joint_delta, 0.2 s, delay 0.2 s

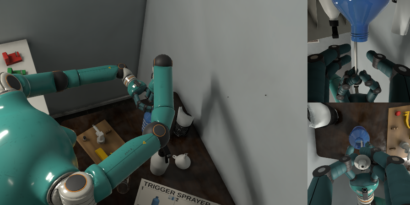R joints 104 22 -64 54 82 -97 -125, 586 6 939, 0 -1 -100, -100 4 0, 0, tips 0 -8 143, 12 9 145, -12 9 145. L joints 59 26 -24 52 -51 71 -7, 583 14 884, 2 -100 -1, 100 2 3, 27, tips 0 23 146, 12 -22 146, -12 -21 147. Torso joints 444. Base. Camera -138 -643 2300, 42 39 -82, 78 -62 11

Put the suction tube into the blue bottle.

R500500500500500500500499t500501503i500497501m500497502 L498506502500503506499506t500504500i500497500m500496499 B500500500
